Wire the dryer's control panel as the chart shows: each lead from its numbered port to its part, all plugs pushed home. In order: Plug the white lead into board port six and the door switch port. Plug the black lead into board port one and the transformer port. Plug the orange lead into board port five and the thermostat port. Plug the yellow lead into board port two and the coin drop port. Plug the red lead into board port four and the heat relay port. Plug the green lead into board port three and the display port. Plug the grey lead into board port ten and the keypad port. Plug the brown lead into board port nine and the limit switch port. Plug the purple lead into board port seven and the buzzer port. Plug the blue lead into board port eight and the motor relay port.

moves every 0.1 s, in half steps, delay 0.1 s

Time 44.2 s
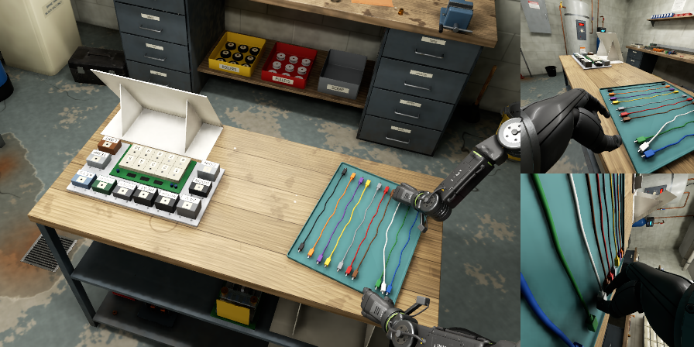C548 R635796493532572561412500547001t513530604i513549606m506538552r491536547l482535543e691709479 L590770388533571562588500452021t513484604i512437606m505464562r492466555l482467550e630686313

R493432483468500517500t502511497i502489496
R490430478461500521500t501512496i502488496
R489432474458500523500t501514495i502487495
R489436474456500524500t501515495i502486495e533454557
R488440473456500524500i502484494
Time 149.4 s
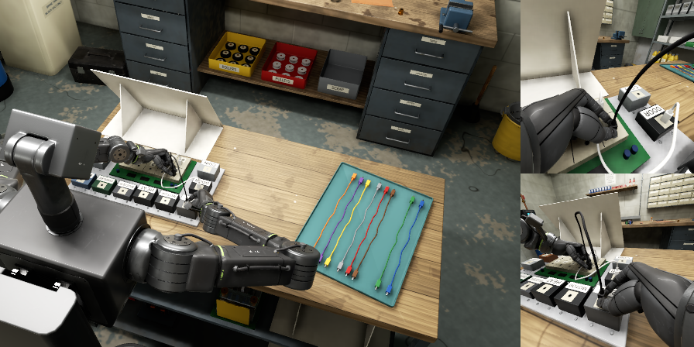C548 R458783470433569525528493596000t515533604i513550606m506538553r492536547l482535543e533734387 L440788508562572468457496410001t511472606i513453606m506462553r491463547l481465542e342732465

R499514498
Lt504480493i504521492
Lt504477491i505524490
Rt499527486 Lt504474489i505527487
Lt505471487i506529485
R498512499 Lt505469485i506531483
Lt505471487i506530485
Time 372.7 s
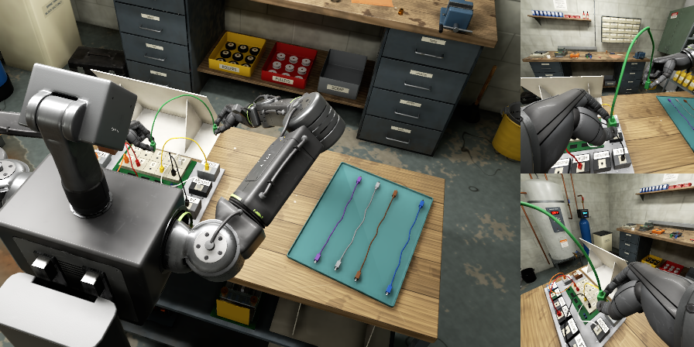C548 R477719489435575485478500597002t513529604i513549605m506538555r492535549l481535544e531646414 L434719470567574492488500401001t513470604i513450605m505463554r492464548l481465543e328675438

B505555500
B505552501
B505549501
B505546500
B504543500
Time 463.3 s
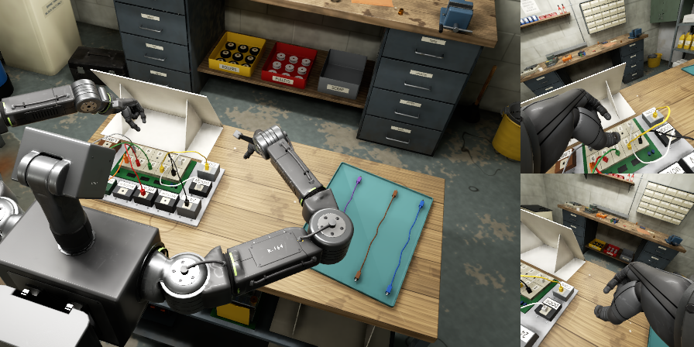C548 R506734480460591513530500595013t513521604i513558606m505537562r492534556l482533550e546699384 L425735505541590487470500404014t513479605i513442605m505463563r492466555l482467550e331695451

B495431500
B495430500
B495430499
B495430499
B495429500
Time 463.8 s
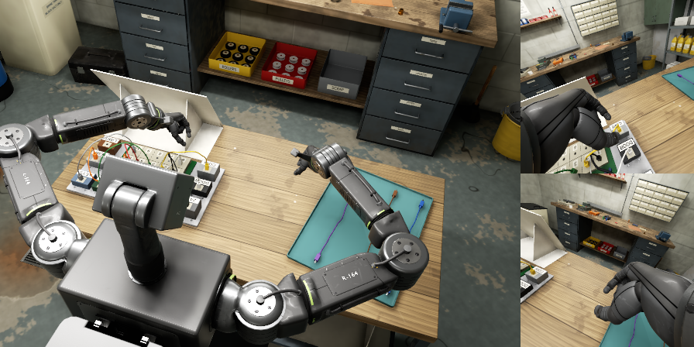C548 R542734465460591513530500595013t513521604i513558606m505537562r492534556l482533550e581699370 L460734491541590487470500405014t513479605i513442605m505463563r492466555l482467550e366695437

B495429500
B495429500
B495430500
B495431500
B495433500
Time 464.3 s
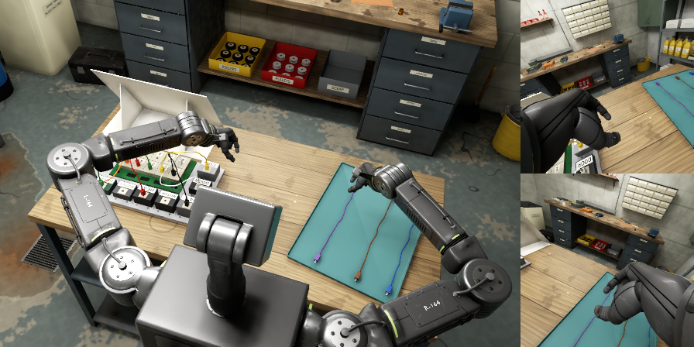C548 R579734451460591513530500595013t513521604i513558606m505537562r492534556l482533550e618699355 L497734477541590487470500405014t513479605i513442605m505463563r492466555l482467550e402695423

B495435500
B495436500
B495438499
B496441499
B496444500
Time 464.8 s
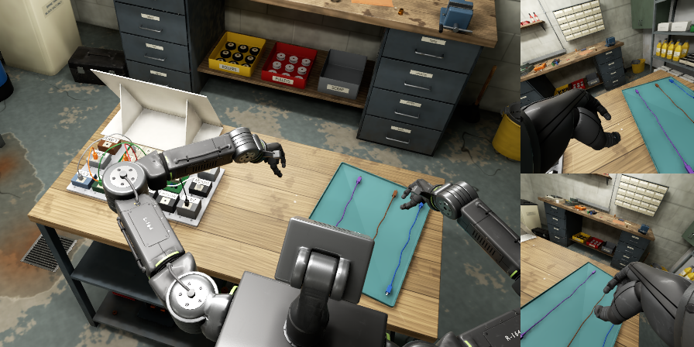C548 R611734438460591513530500595013t513521604i513558606m505537562r492534556l482533550e651699342 L530734463541590487470500405014t513479605i513442605m505463563r492466555l482467550e435695410

B496447500
B496450500
B497454500
B497457500
B497461500
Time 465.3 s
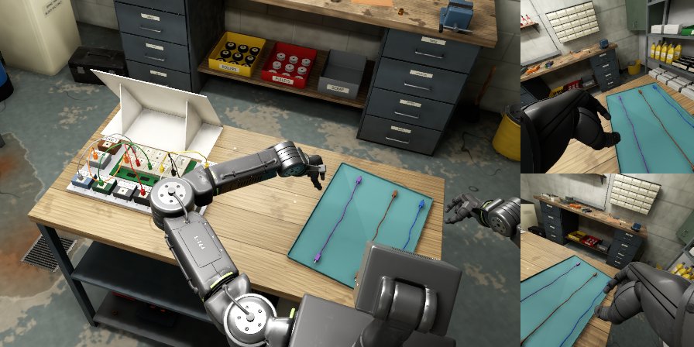C548 R637734428460591513530500595013t513521604i513558606m505537562r492534556l482533550e677699331 L555734453541590487470500405014t513479605i513442605m505463563r492466555l482467550e462695399

L497500499 B498465500
B498469500
B498474500
B498478500
B499483500
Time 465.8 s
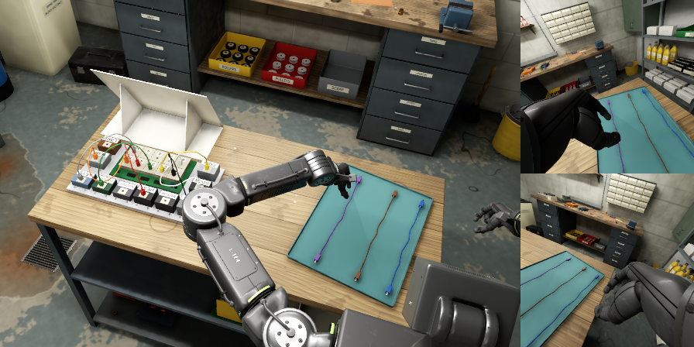C548 R654735421459590513530500595013t513521604i513558606m505537562r492534556l482533550e695699325 L572734447541590487470500405014t513479605i513442605m505463563r492466555l482467550e479695392

B499487500
B499492500
hold
B500496503
B499491509
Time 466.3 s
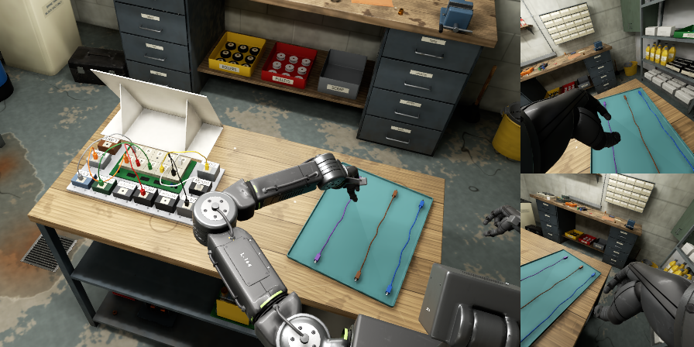C548 R658734419460591513530500595013t513521604i513558606m505537562r492534556l482533550e700699322 L576734445541590487470500405014t513479605i513442605m505463563r492466555l482467550e485695390

B499483518
B498476525
B497468532
B497462538
B497456545
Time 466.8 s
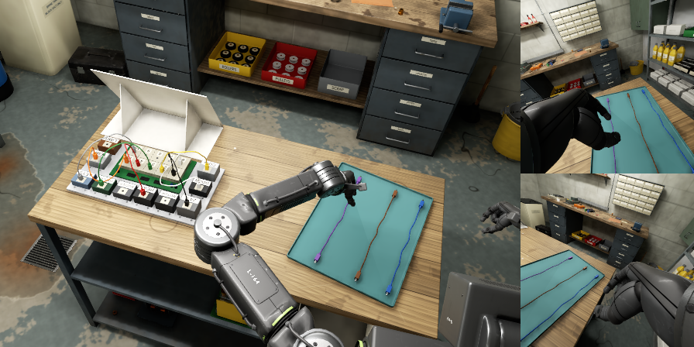C548 R658734422459591509521500598013t513521604i513558606m505537562r492534556l482533550e708699328 L574735440542590491479500402014t513479605i513442605m505463563r492466555l482467550e488695379

B497451551
B497446556
B497442559
B497438563
B497435566
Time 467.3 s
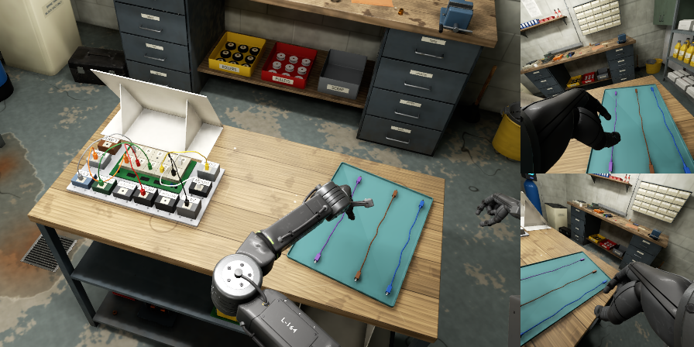C548 R657734428458591501501500600013t513521604i513558606m505537562r492534556l482533550e725699345 L571735428543590500499500400014t513479605i513442605m505463563r492466555l482467550e499695352

B497433568
B497432569
B497432569
B497433568
B497435567
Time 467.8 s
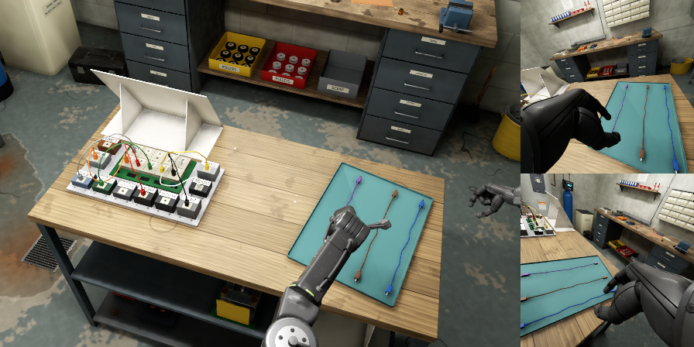C548 R655734435459591490475500597013t513521604i513558606m505537562r492534556l482533550e741699372 L572734413541590511525500403014t513479605i513442605m505463563r492466555l482467550e522695321

B497437565
B496440561
B496444557
B497448553
B497453548
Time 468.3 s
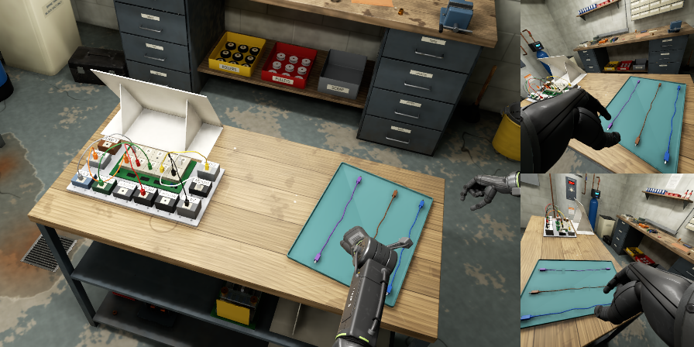C548 R652734440462591480453500588013t513521604i513558606m505537562r492534556l482533550e750699400 L576734400538590520547500412014t513479605i513442605m505463563r492466555l482467550e549695298

B497459542
B498465535
B498472529
B498480522
B499487514
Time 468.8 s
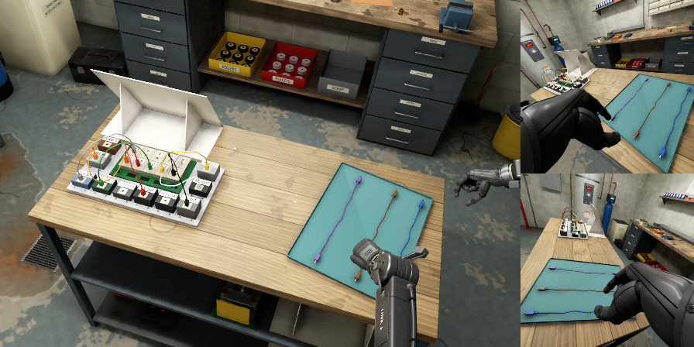C548 R649735444466590475441500581013t513521604i513558606m505537562r492534556l482533550e752699419 L580735393534590525559500419014t513479605i513442605m505463563r492466555l482467550e569695288

B499494506
hold
hold
hold
hold
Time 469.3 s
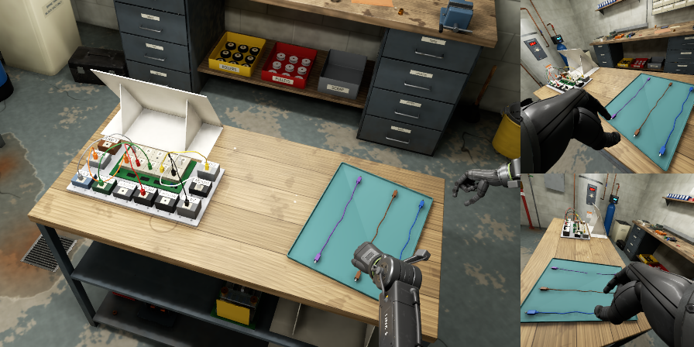C548 R648734443466591475440500580013t513521604i513558606m505537562r492534556l482533550e752699422 L580735392534590526560500420014t513479605i513442605m505463563r492466555l482467550e572695286

hold
B500499501
B502493505
B506484511
B509474517
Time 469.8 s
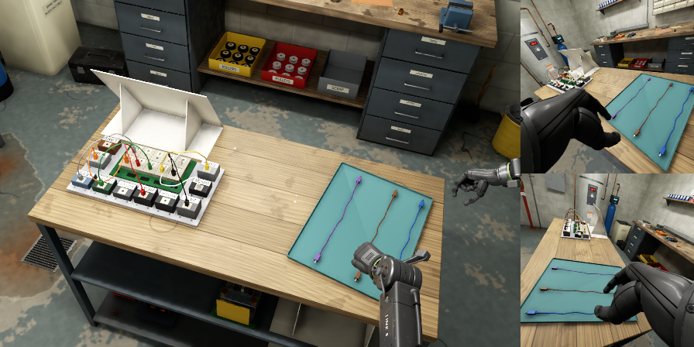C548 R648734444467591475439500579013t513521604i513558606m505537562r492534556l482533550e753699423 L580734391534590526561500421014t513479605i513442605m505463563r492466555l482467550e573695286

B512465523
B515457528
B518451533
B520445537
B522441540
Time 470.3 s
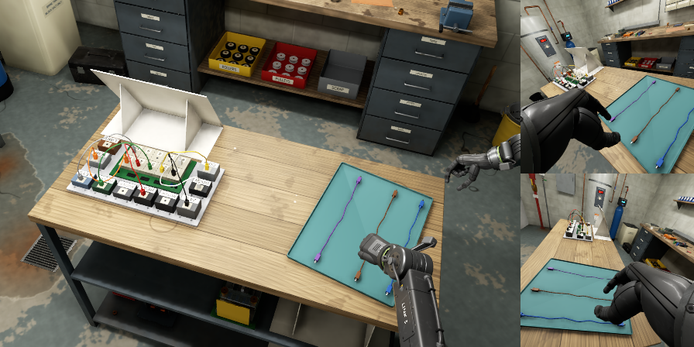C548 R646734458469591471431500573013t513521604i513558606m505537562r492534556l482533550e752699445 L584734399531590530569500428014t513479605i513442605m505463563r492466555l482467550e586695292

B523438542
B524437543
B524437543
B523438542
B522441540
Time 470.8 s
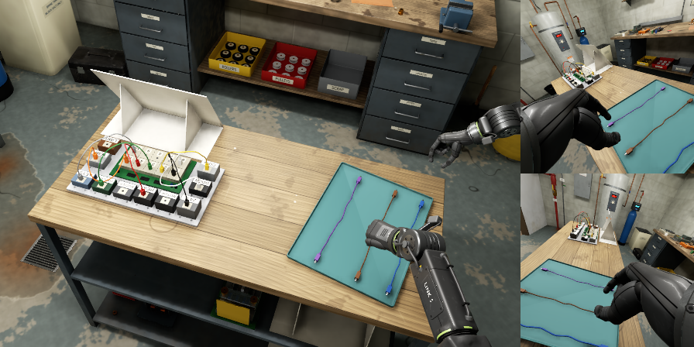C548 R640735479474591466420500561013t513521604i513558606m505537562r492534556l482533550e747699482 L589735411526590534580500440014t513479605i513442605m505463563r492466555l482467550e607695305

B520446537
B518451533
B515458528
B512466523
B509474518
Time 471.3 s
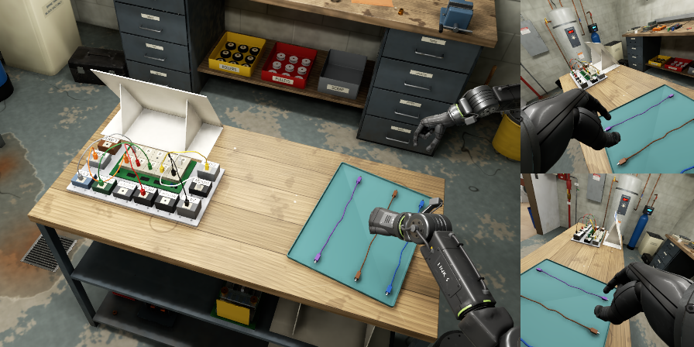C548 R633735495479590463413500550013t513521604i513558606m505537562r492534556l482533550e738699513 L590735421521591537587500450014t513479605i513442605m505463563r492466555l482467550e623695318

B506483512
B502493505
hold
hold
hold
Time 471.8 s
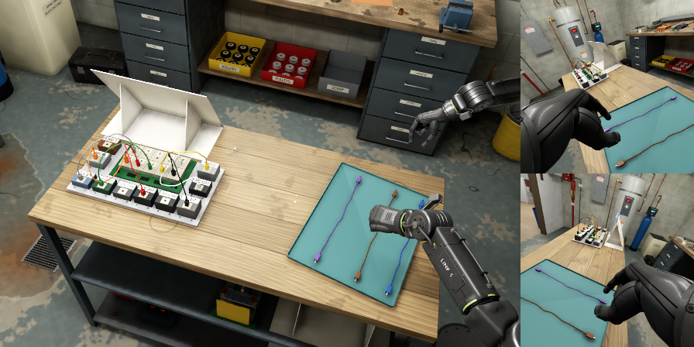C548 R631734497480591463412500547013t513521604i513558606m505537562r492534556l482533550e735699521 L591735422520590538588500453014t513479605i513442605m505463563r492466555l482467550e628695322

hold
hold
R503496501 L503496501
R504482498e497486499 L504482498e499486503
R503464496e497470499 L503464496e499470503
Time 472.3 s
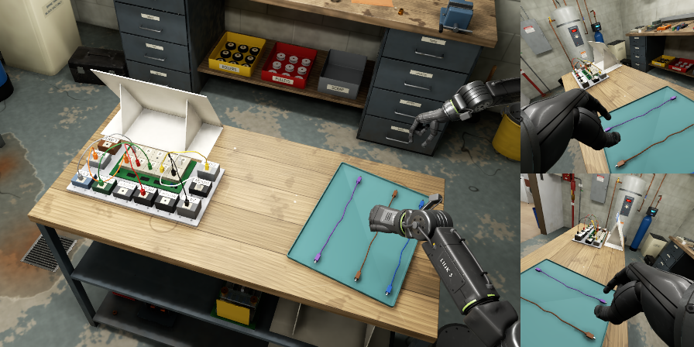C548 R631734497480591463412500547013t513521604i513558606m505537562r492534556l482533550e735699521 L591734422520590538588500453014t513479605i513442605m505463563r492466555l482467550e627695322

R503446496e496456500 L503446496e499456503
R502438499e496446500 L502438499e497446504
R502436499e496442500 L502436499e497442504
R502438499e497440499 L503438501e497440504
R502442499e497440499 L502444499e497440504
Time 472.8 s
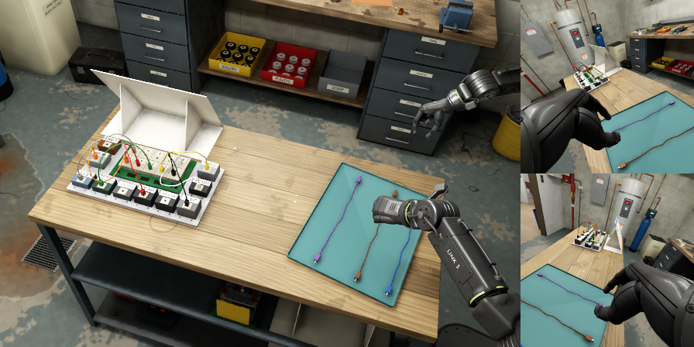C548 R631724497480591463412500547013t513521604i513558606m505537562r492534556l482533550e735691521 L591724422520590538588500453014t513479605i513442605m505463563r492466555l482467550e628687322

R502456499e497448499 L502456499e497448504
hold
R504488498
hold
R502496499
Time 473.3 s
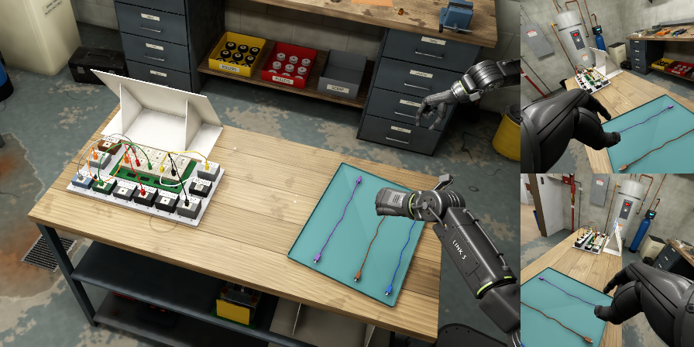C548 R631717497480591463412500547013t513521604i513558606m505537562r492534556l482533550e735682521 L591717422520590538588500453014t513479605i513442605m505463563r492466555l482467550e627678322

L504496498
hold
hold
R502504499502500499500i500499500 L502504499498500501500t500498500
R501512497505500497500t500505499i500493498m500500499r500500499l500500499 L503514501495500503500t500493499i500505499m500500499r500500499l500500499
R501528497512500493500t500501501i500498500m499500500r500501500l500500499 L503530501488500507500t500499500i500502500m500501500r500499500l501500500
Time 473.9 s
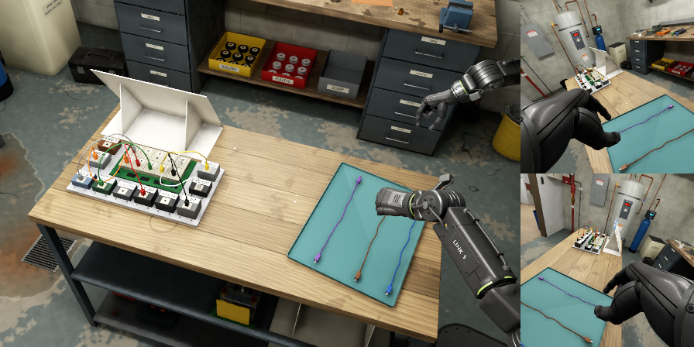C548 R631717497480591463412500547013t513521604i513557605m505537562r492534556l482533550e735682521 L591718422520591537588500453013t513478605i513442605m505463563r492466555l482467550e627678322

R500546496519500489500t500504499i500495499m500500499r500500499 L503546501481500511500r500500501
R500568496526500486500t501511497i502489497m500500498r500500498l500500498 L500568500474500514500r500500501
R499584494533500482500t500499500i500502500m500500501r500500501l500500501 L500586500467500518500t500501500m500499500
R500596496539500479500i499506501r500500501 L499598498461500521500e482512551
R500600496541500480500e444516485 L500600500460500522500e481514558
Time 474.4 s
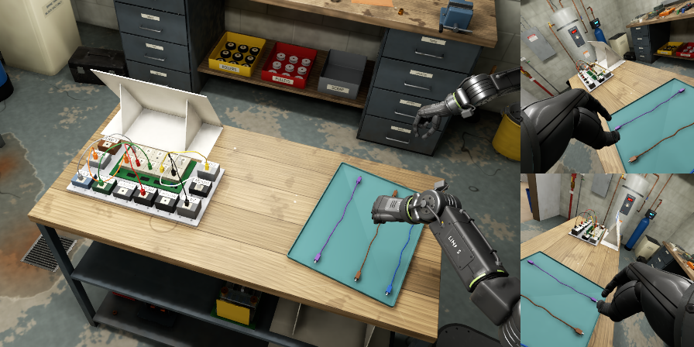C548 R631729497488597478412500547004t513527603i514551604m505536562r492534555l482533549e730684520 L590730421512597522588500453011t513478605i513444605m505464562r492466556l483467550e626680326

R500602496541500480500 L500600500461500524500e482518562
R498604496541500480500 L499602498461500524500e483524569
R498606496540500478500 L499602498461500524500
R497608499542500477500 L500604500458500523500
R496608497543500479500 L501604502458500523500
